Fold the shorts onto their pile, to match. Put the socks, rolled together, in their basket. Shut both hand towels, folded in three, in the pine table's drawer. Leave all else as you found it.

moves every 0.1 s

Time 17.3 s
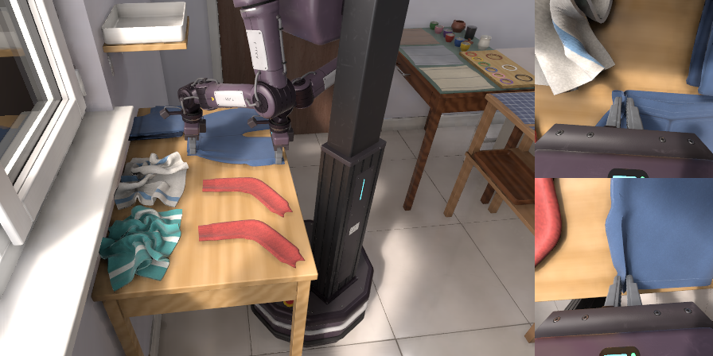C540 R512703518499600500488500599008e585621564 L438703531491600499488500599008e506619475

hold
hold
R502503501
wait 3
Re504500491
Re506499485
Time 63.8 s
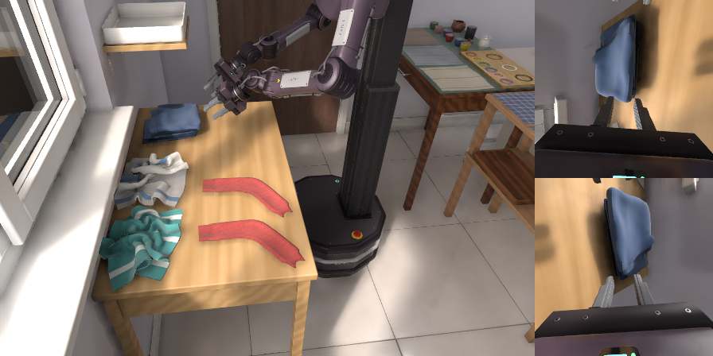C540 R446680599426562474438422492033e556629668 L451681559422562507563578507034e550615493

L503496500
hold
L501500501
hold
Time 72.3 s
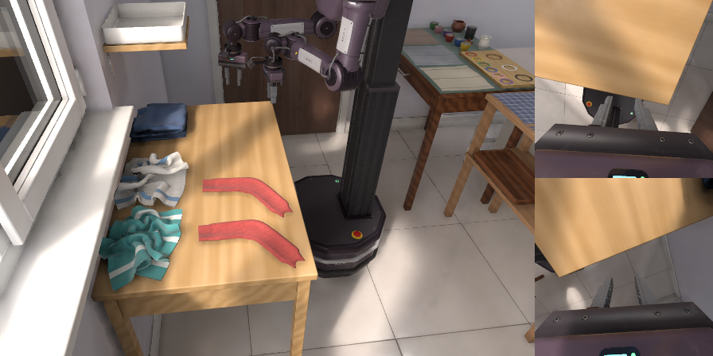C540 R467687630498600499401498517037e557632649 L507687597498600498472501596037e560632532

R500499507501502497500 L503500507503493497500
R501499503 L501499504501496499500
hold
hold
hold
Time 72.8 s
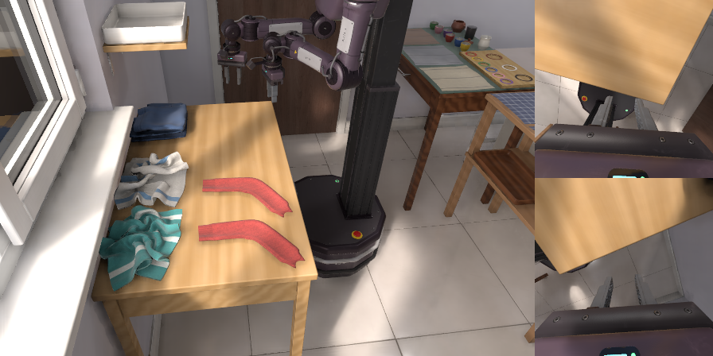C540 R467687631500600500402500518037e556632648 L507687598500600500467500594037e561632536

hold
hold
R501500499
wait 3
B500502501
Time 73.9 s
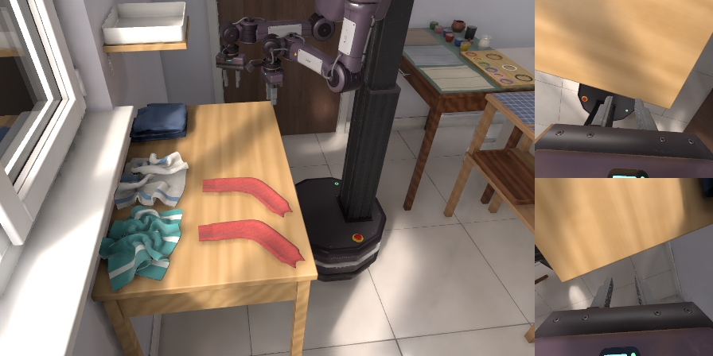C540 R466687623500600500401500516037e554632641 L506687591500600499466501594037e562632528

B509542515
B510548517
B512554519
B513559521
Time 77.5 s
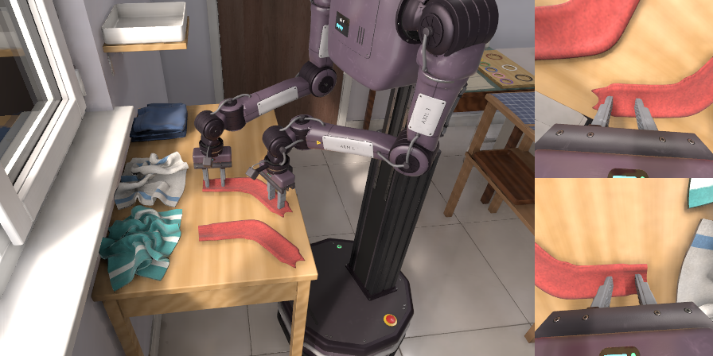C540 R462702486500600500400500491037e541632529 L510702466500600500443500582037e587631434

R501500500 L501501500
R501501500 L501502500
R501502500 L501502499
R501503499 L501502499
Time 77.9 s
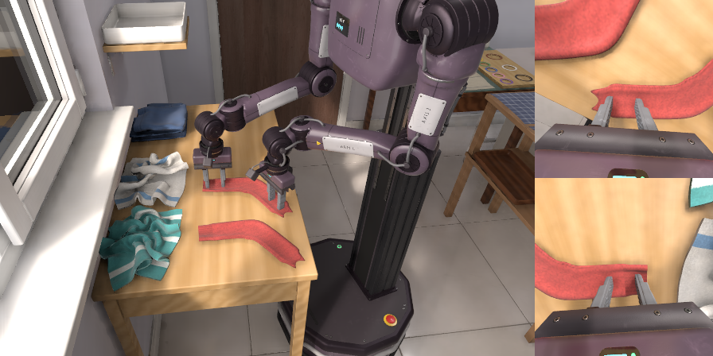C540 R462703486500600500400500491037e541632529 L510703466500600500443500582037e587631435

R501503499 L501503500
R501503500500500500494 L501503500500500501494
R502503500 L501503501
R503502500500500500490 L500503501500500500490
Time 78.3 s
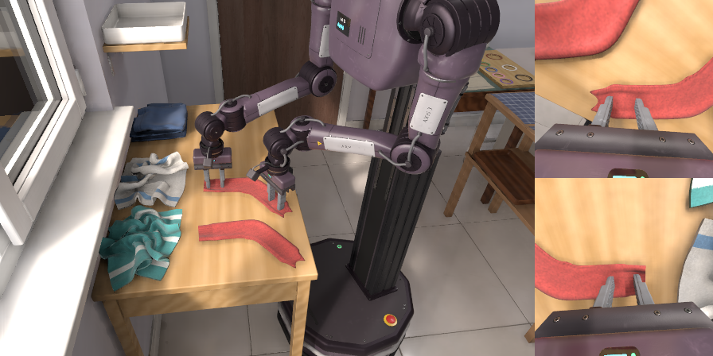C540 R463703486500600500400500491027e540632529 L509703466499600500443500582037e587631436

R504502500 L499503502500500499490
R504502501500500500490 L499502502500500500490
R505503501500500499490 L500502502500500500490
R505503500500500499495 L500502502500500500490
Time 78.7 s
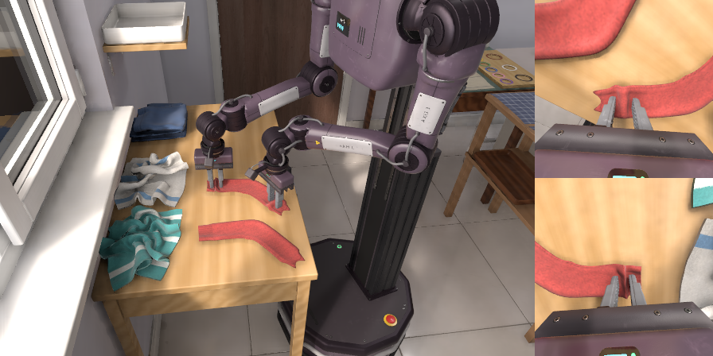C540 R463703486500600500400500491013e541632529 L509703467500600500442500582027e586631436

R505502501 L500502502500500500490
R505502501500500500495 L500501502
R506503501 L500502502500500500490
R506503501501500500495 L500502502500500500491
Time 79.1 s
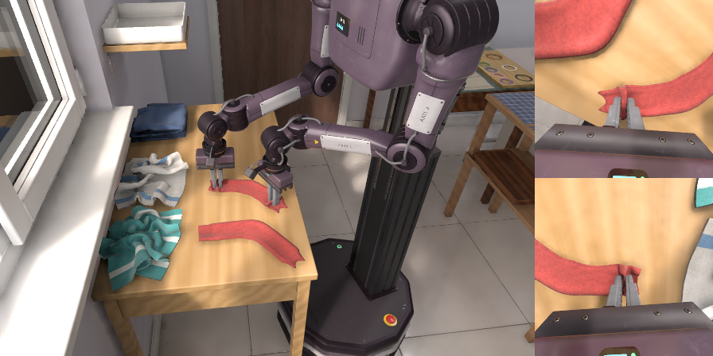C540 R464703486500600499400500491004e542632529 L508703468500600500442500582007e585631437

R506502501 L500502502500500500495
R505503501 L500502502
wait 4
R503502500
hold
hold
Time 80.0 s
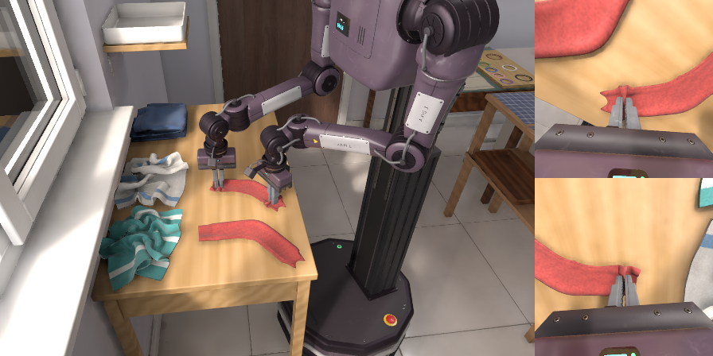C540 R465703486500600500400500491003e543632530 L508703469500600500442500582004e585631437

hold
hold
Re497500502
Re495500504
Re494500503 L501501500
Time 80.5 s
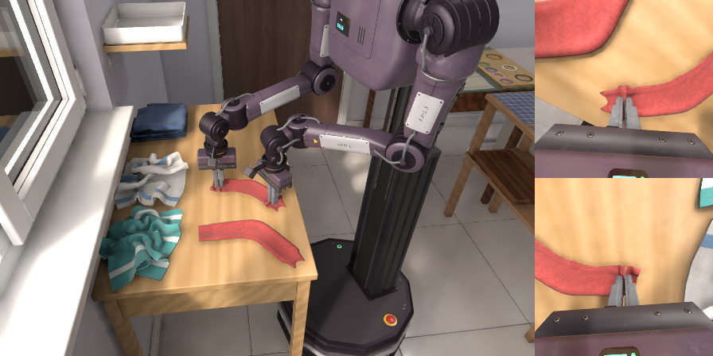C540 R465703486499600500400499491003e542632531 L508703469500600500442500582004e585631437

R503497500 L501496499
R504489498500501499500 L502488496500501500500
R505482492 L502481491
R505479487500500499500 L502479488
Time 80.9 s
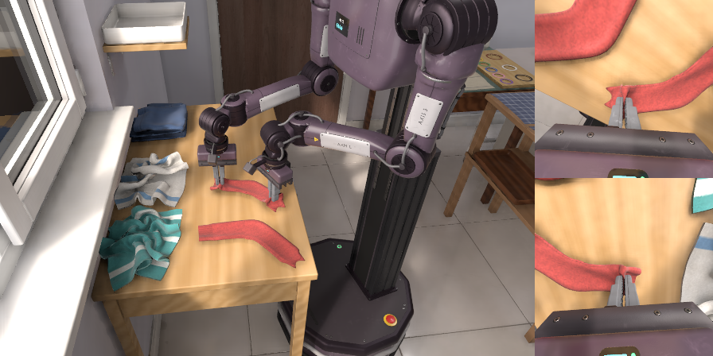C540 R467698484501600500400501491003e542632531 L508697466499600500443500582004e584632432

R504482482 L503482484
R503488478500499500500 L503487481500499499500
R503491475500498500500 L503490477500498499500
R503492472500498500500 L503492474500498500500
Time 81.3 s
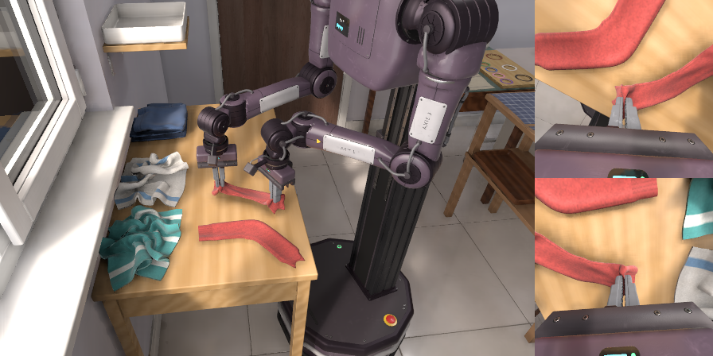C540 R468693474501600500401501489003e541632527 L509692457500600500441500581004e585632424

R503494469500498500500 L504495471500498500500
R504496468500498500500 L504496471500498500500
R503498468500498500500 L504498472500498500500
R501499469 L504499473
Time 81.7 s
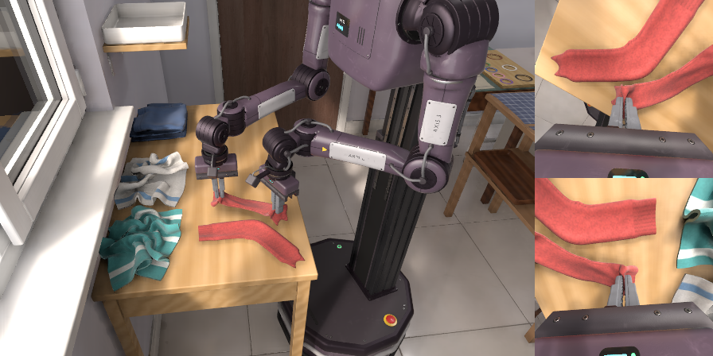C540 R469692460501600501401501486003e535631522 L510691444500600501439499579004e590632420

R501501470499499500500 L504501473500498500500
R503502470499498500500 L504504472
R504504471 L503506473500499500500
R503506472500499500500 L503507474499498500500
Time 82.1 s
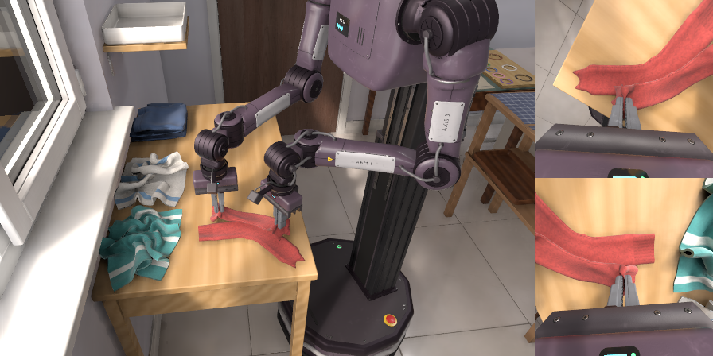C540 R470693447502600500401502484003e529630515 L512692432500600501437499578004e595631422

R502509476500498501500 L503509477
R503513480 L503513479
R503514486 L502514486
R501512492499500500500 L502514492
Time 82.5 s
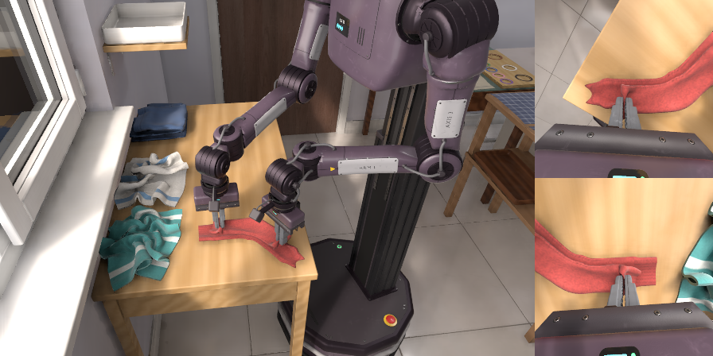C540 R471699438501600501401501483003e524627509 L513698424500600501437500577004e597631428

R500508496 L501509497
L501503500
hold
hold
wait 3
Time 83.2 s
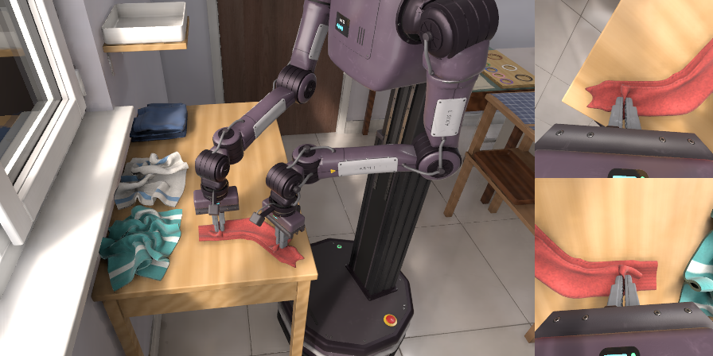C540 R471701438501600500401501483003e523627508 L513700423500600500437500577004e597631430

R500500502
L500500501
R501499501
hold
hold
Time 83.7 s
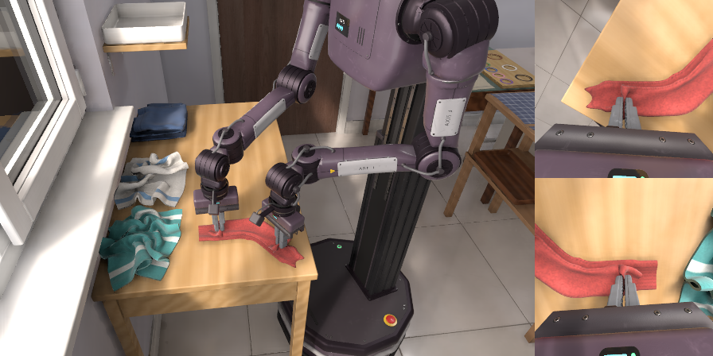C540 R470701438501600500401501483003e524627508 L512700424500600500437500577004e597631430

R499499500500500500514 L501499500500499500504
R496499500500500500515 L502499499500499500509
R495499500 L502500498
R494499500500500500522 L503500498500500500518
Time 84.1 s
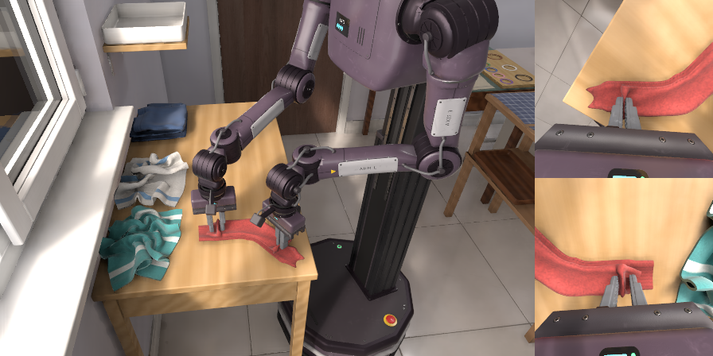C540 R469701438501600500401501483025e522626508 L513700423500600500436500577004e597631431

R495499500 L503499498
R496499500500500500511 L503499497500500500526
R497500500 L504500497
R497500500500500500505 L504500497500501500518
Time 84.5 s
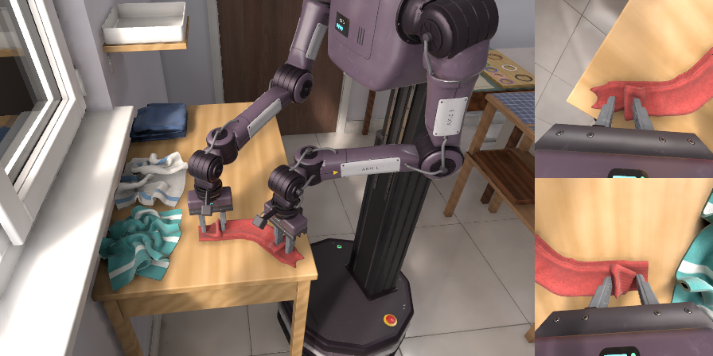C540 R467701437501600500401501483046e521625506 L514700421500600500436500577036e598630431

R498500500 L503497497500503500500
R499500501 L503494498500504500506
R500501501 L503486497500506501500
R500503501 L504479496500508500500
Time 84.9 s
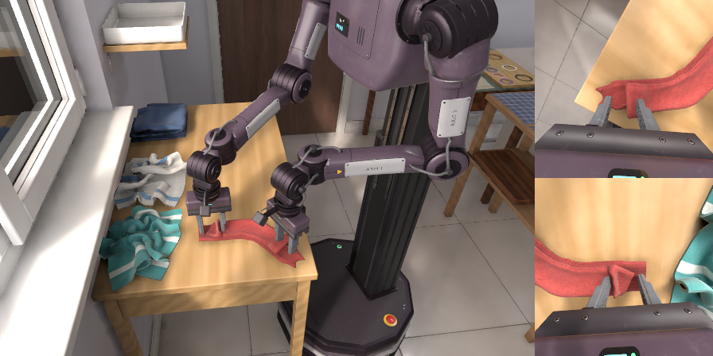C540 R466701437501600500401501483046e520625506 L515696420500600501442499582042e601630429

R500503501 L504480497500507500500
R500502501 L502486498500505500500
L502492499
L501497500500501500505
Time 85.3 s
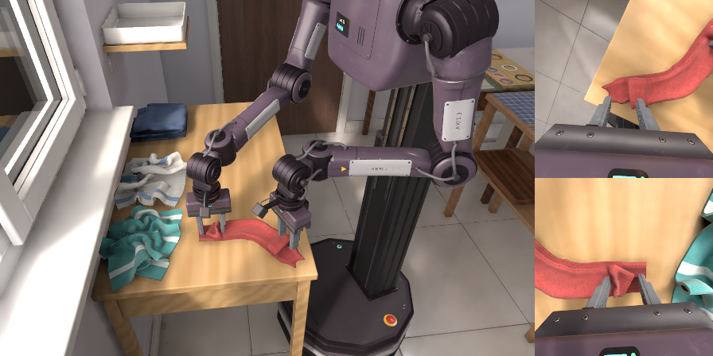C540 R466702437501600500401501483046e520625506 L516690419500600501448499585042e602630423

L501500501500500500500
L500500501
hold
L501499501500500500505
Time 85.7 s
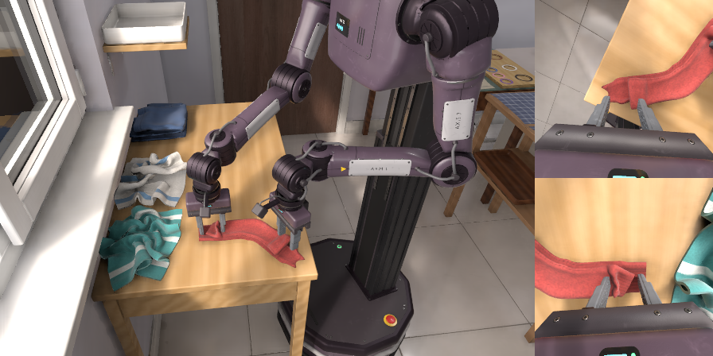C540 R466702437501600500401501483046e520625506 L516690419500600501448499585047e602630423

L501499501500500500497
hold
hold
R501500501
R501502501
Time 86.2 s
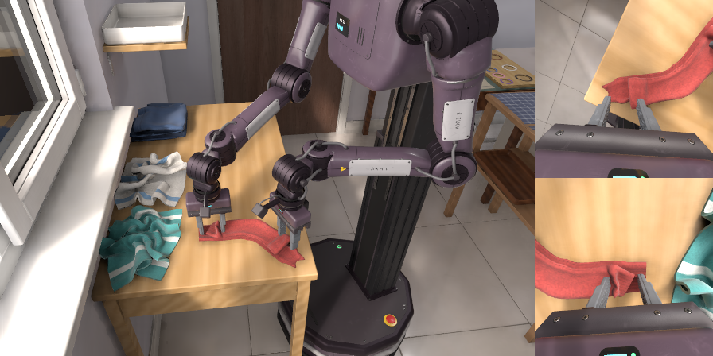C540 R466702437501600500401501483046e520625506 L516690419500600501448499585044e602630423

R501503501
R500503501
hold
R501503501
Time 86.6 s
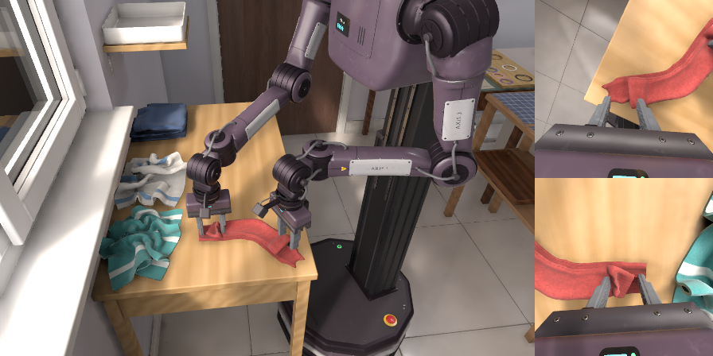C540 R466703437501600500401501483046e519624505 L516690419500600501448499585044e602630423

R501503501500500500493
R502503501
R503502502500500501487
R504502502
R505502502500500500485
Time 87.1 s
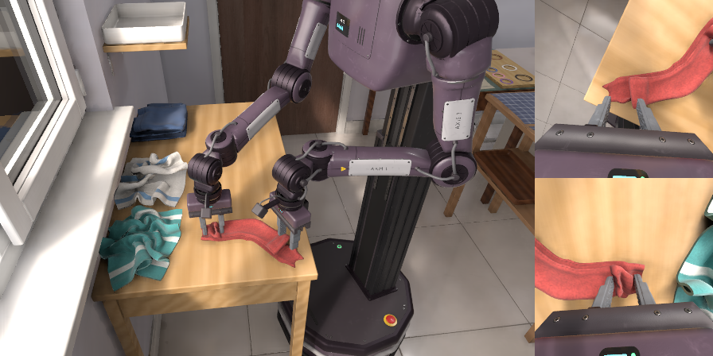C540 R466703437501600500401501483034e520625506 L516690419500600501448499585044e602630423

R504503502
R504503502500500500493
hold
R504503502500500501494
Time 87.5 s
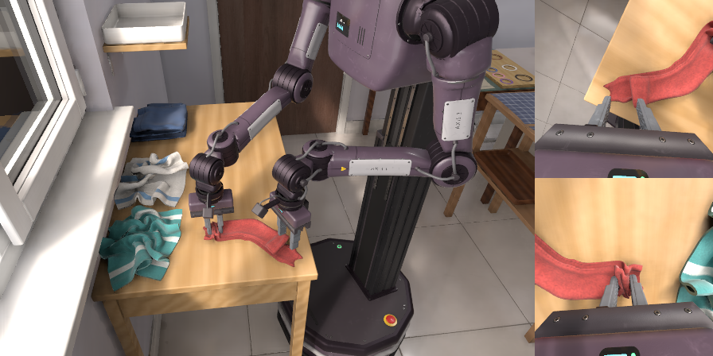C540 R467703438502600500401502483019e521625506 L516690419500600501448499585044e602630423

R505503502
R504503502500500500494
R505503502
R505503502
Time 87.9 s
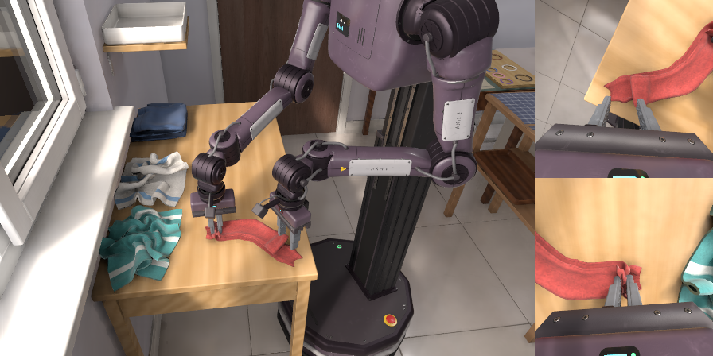C540 R468703438501600500401501483008e521626507 L516690419500600501448499585044e602630423

R505503503
R505503503
R504503502
hold
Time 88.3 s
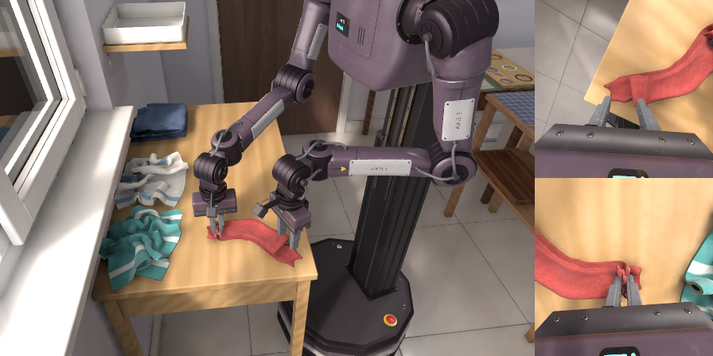C540 R469703438501600500401501483009e522626508 L516690419500600501448499585044e602630423

hold
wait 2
R503501502e497497500 L500498501
R503496502e497491500 L500492501e498493500
R501487501e498484499 L501484501e498485500
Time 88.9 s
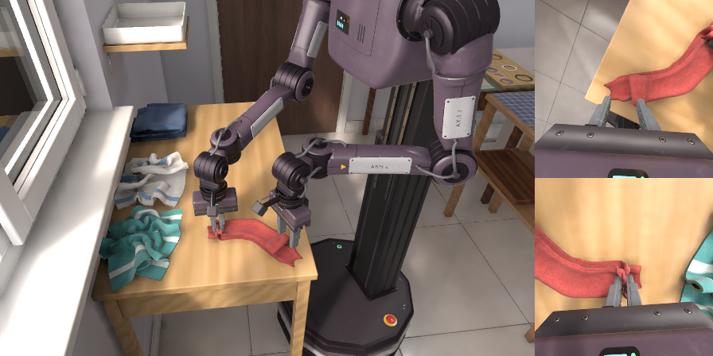C540 R470702438501600501401501483008e522625508 L516688419500600501448499585044e602629423

R501478500e499480499 L501477501e498480498
R501472500e500479500 L501473501e498479494
R501476501e500479500 L501476500e498480497
R501479501e499479499 L501479500e498480500
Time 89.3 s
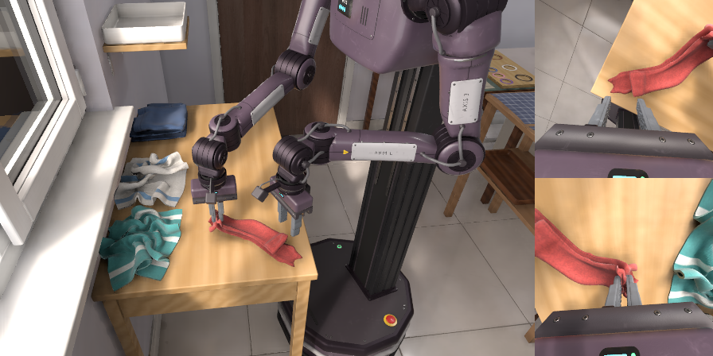C540 R470691438501600500401501483008e522616508 L516677419500600501448499585044e602620421

R500479501e499479499 L500480501e498480501
R500479501e499479499 L500480501e499480500
R501480500e499479499 L501480501e499480501
R501482500e498479498 L501482501e499480503
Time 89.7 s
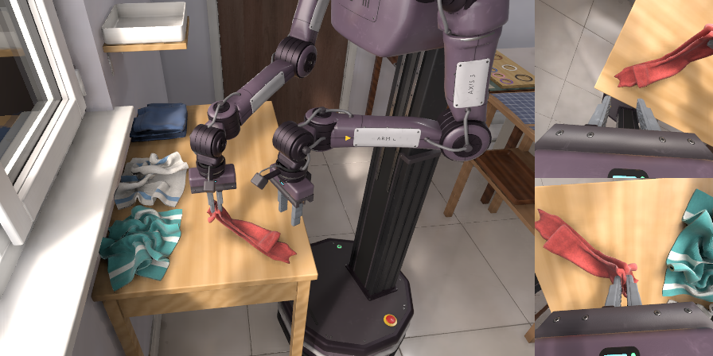C540 R470682438501600500401501483008e522607508 L516668419500600501448499585044e602611421

R501488501e497481498 L501489501e498483507
hold
hold
L500499501
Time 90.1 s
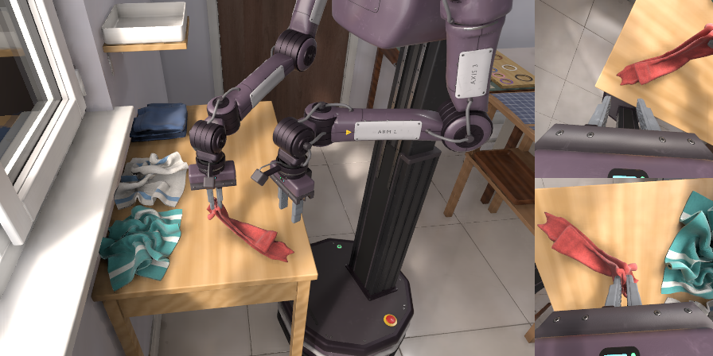C540 R470680438501600500401501483008e522602508 L516667419500600501448499585044e602606423

hold
hold
R501496501500499501500 L501498501499504501504
R502493500 L501498501499509502500
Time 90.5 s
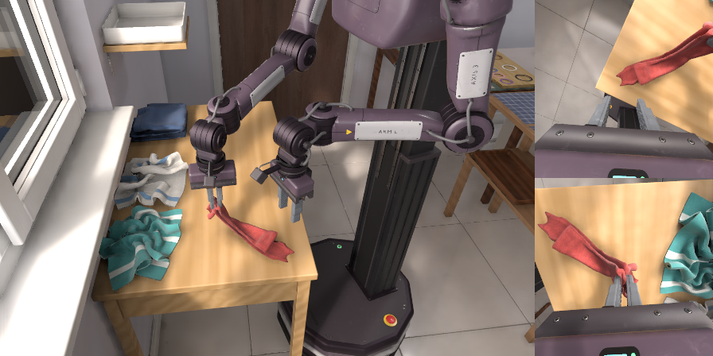C540 R470679438500600500402501482008e522603508 L516667419499600500451500587044e602606423

R503490500499498502500 L500498501500512503500
R503488501499497502500 L499497501500515504500
R504488502499497502500 L499496501499516505500
R504489502499498502500 L499497501499516505500
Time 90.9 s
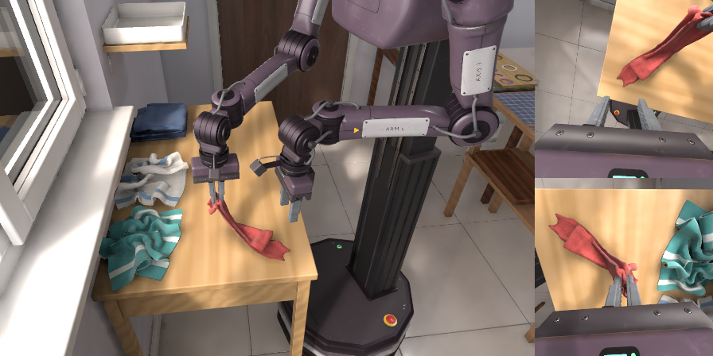C540 R471675438498600499402497479008e524604511 L515666419493600500473498596048e606605426

R503488502500498502500 L499497501499516504500
R502487502500498502500 L498497502499516504500
R502488502499498503500 L499497502499516505500
R502488502499497503500 L499497502499516505504
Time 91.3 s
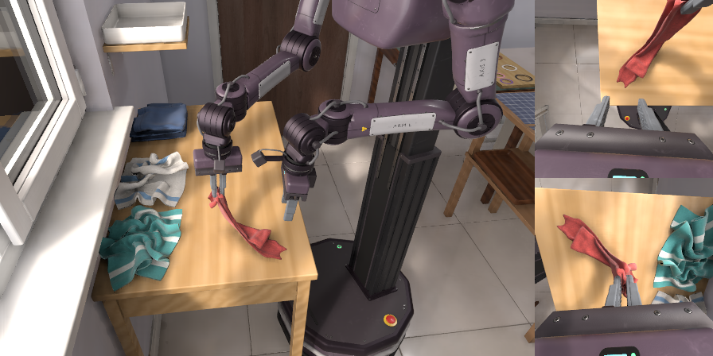C540 R472669439494600498403493476008e525605514 L515665419487599502498498600048e609604432

R502487502500497502500 L500497503499516504500
R503487502500498502500 L499497502499516504505
R503488501499498502500 L499497502499516504500
R502489501499497502500 L499497503499516505506
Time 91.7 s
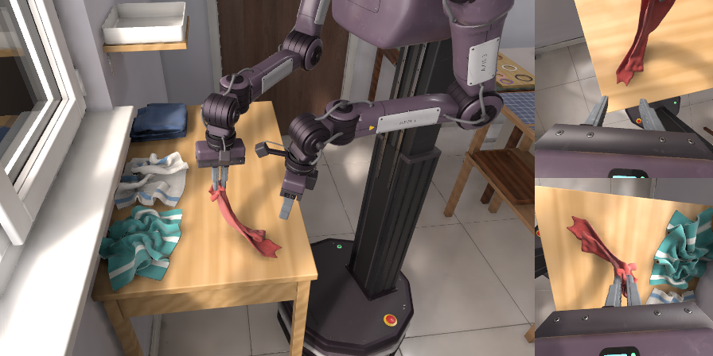C540 R473664439491600497405490472008e527606516 L514663420481598504523500597054e611602438

R502489501499497502500 L500497502499516505500
R503489502500498502500 L500497502499514504500
L501498502499508502500
R501498501 L501499501500503501500e500500500
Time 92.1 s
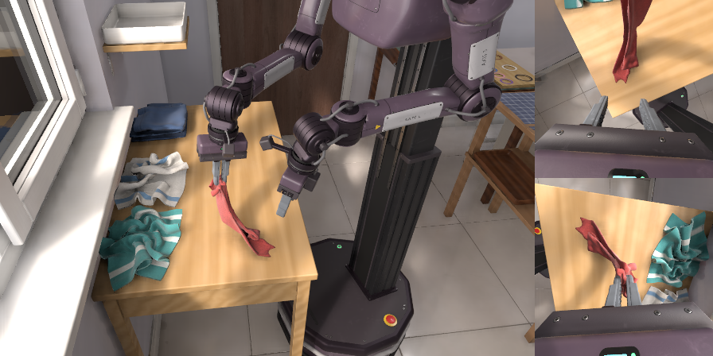C540 R473661440489599496406488470008e527606518 L514663421477597506539503592054e612600443

R500499500 Le500500498
R501495500499499501500 L501499501500506502504
R503490501499497502500 L501498502499513504500
R503488503499496503500 L501498504497515505500
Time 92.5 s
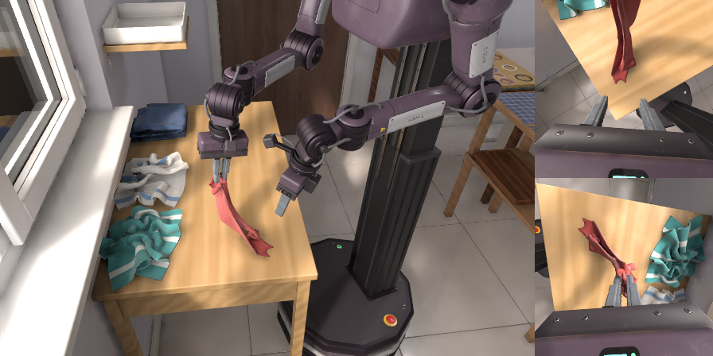C540 R474658440487599495407486467008e528606519 L514662421475596509550505586054e612599446

R502488502498495504500 L500497504495514506503
R501488502497495504500 L500497504494514507500
R501488502497495504500 L500498504494514507504
R501489502497495504500 L500498505494514507500
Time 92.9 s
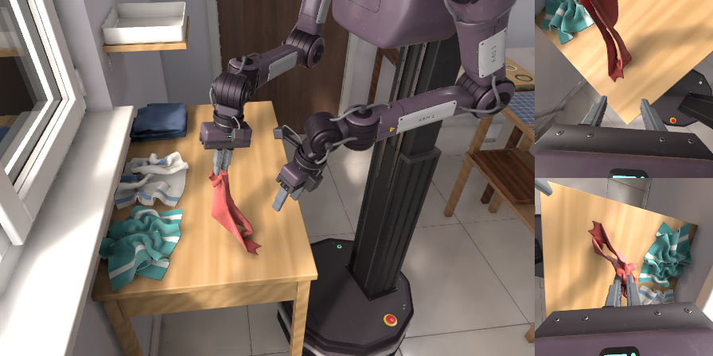C540 R474653440481598490411479461008e529607523 L513662423467594506567519572057e618598443

R501489502497495504500 L500497506494514507500
R502488503497495504500 L500496507494513507500
R502488502497494504500 L500496507494513507500
R502489503498494504500 L500497507494514507505
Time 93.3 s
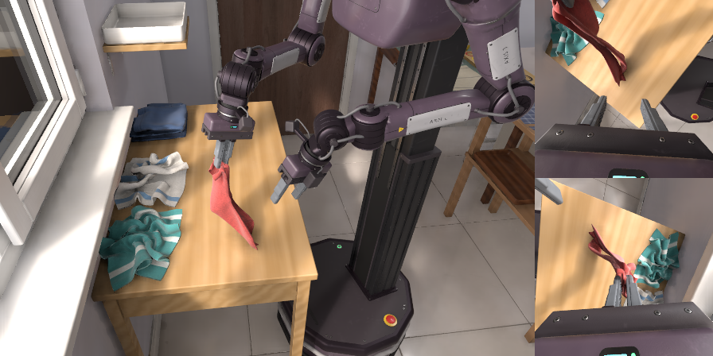C540 R474648441477596484416472454008e530607527 L513660425458591505577532554063e624596435

R502489503498495504500 L500497507494514507503
R502488502497495504500 L500497507494514507500
R501488502497495504500 L500497508494514507500
R501488503497495504500 L500498508494514507500
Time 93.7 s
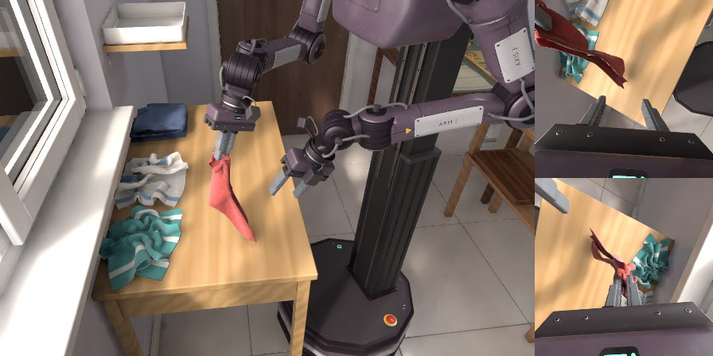C540 R475643442472593478421465449008e530607532 L513659428450587507583545533061e628594426

R502489504497495504500 L500498508494514507500
R502489504497495504500 L500498509494514507500
R502489503497495504500 L500498508494514507500
R501489503498495505500 L500498507494514507505
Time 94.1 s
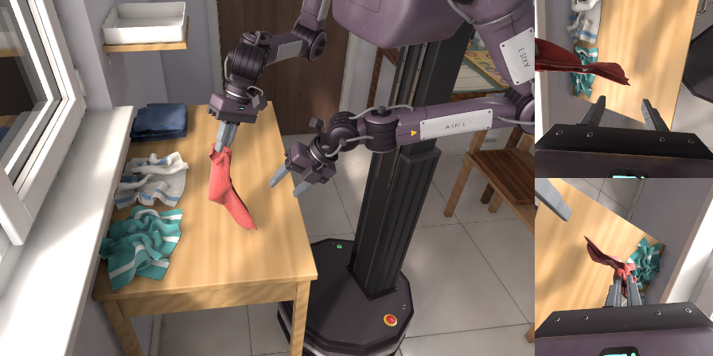C540 R475638443468591472428458445008e531607536 L512659432443582510582556510061e630592418

R501489503497494505500 L500498507494514507503
R501490503497494504500 L500498507494513507500
R502490503497495504500 L500498507494513507504
R501490504497495504500 L500498506494514507500
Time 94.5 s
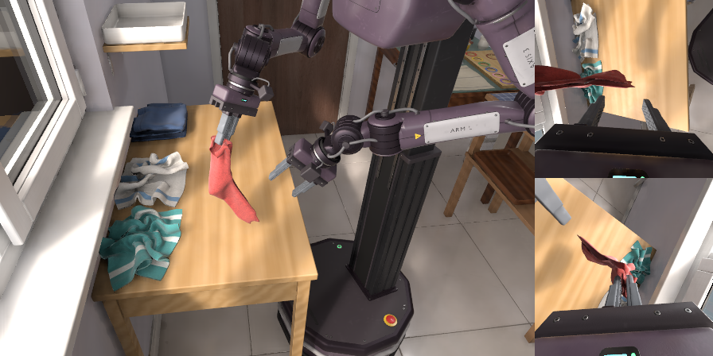C540 R475634444465587465436451441008e531606541 L512658434438577515576564487064e631590411

R501490503497495504500 L500498506494514507500e499498488
R501490502498495504500 L500499505494514507500e499498489
R502489502498495504500 L500499504494514507503
R501490503497495504500 L500499503493513507500
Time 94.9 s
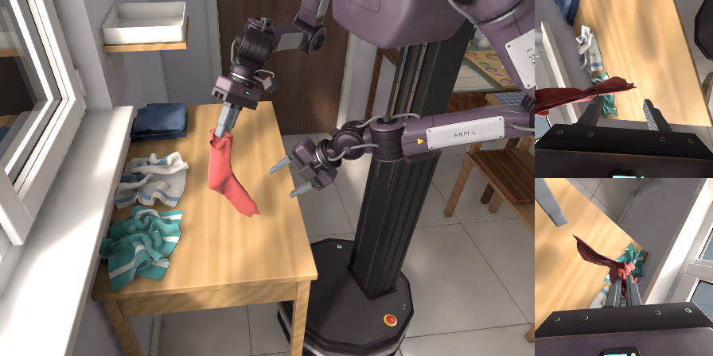C540 R476630445463583459444445439008e532606545 L511657436434572522564569466067e631589405

R501491503497495504500 L500499502492512507500
R501491503497495503500 L500499502491511507500
R501490503496495502500 L500499502490510507500
R501491503496496502500 L500499502489510508500
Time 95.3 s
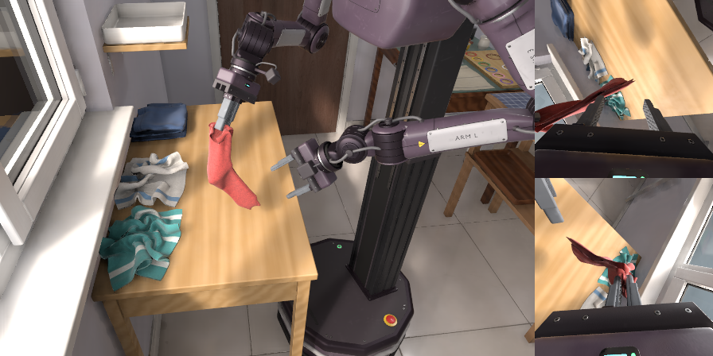C540 R476626446463579452451439438008e534605548 L511657437430568523549568446067e630588401

R501491502496496502500 L500499502489509508503
R502491502496495502500e510501500 L500500502489509508500
R502491502496496502500e510500500 L499500502489509508504
R501491502497496502500e507500500 L499499502488509508500
